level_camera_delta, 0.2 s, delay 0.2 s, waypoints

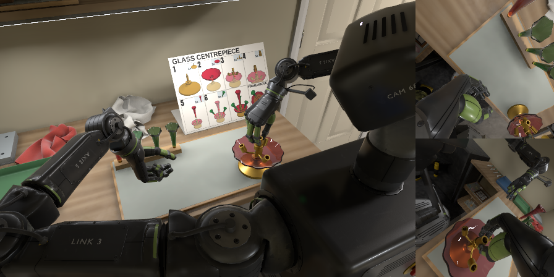R 164 563 683, 1 100 0, -78 1 -63, 13, tips 14 32 123, 24 59 125, 6 60 125, -10 43 56, -22 42 51. L -108 545 556, 83 41 38, 37 -91 17, 22, tips 15 -28 124, 24 -65 125, 6 -66 125, -10 -41 66, -21 -39 59. Base. Camera 700, 0 63 77, 100 0 0

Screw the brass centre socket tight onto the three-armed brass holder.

R499499499500482501503t500497500i500502500m500502500r501500500l500500500 L500500500500500500501t500501500i500501500m500500500r500500500l499500499 B500500500
